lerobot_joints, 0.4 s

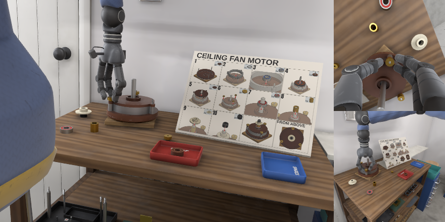R joints 101 13 -108 90 -75 11 111, 794 52 102, 0 0 -100, 56 83 0, 28, tips 0 -27 176, 15 24 178, -15 23 178. Torso joints 683. Base. Camera -189 -428 350, 93 26 -26, 29 -96 7
{"j1.pos": 101.2, "j2.pos": 13.1, "j3.pos": -107.8, "j4.pos": 89.6, "j5.pos": -74.8, "j6.pos": 10.7, "j7.pos": 110.6, "grip.pos": 18, "thumb_x.pos": 0.0, "thumb_y.pos": -27.3, "thumb_z.pos": 176.2, "index_x.pos": 15.2, "index_y.pos": 23.6, "index_z.pos": 177.6, "middle_x.pos": -15.2, "middle_y.pos": 22.9, "middle_z.pos": 177.8, "t1.pos": 682.9, "forward.pos": 0.0, "left.pos": 0.0, "turn_left.pos": 0.0}

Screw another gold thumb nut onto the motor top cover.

{"j1.pos": 104.8, "j2.pos": 11.8, "j3.pos": -113.7, "j4.pos": 90.4, "j5.pos": -69.3, "j6.pos": 14.2, "j7.pos": 66.3, "grip.pos": 18, "thumb_x.pos": 0.0, "thumb_y.pos": -25.6, "thumb_z.pos": 176.2, "index_x.pos": 15.2, "index_y.pos": 24.4, "index_z.pos": 177.6, "middle_x.pos": -15.2, "middle_y.pos": 24.6, "middle_z.pos": 177.8, "t1.pos": 683.7, "forward.pos": 0.0, "left.pos": 0.0, "turn_left.pos": 0.0}
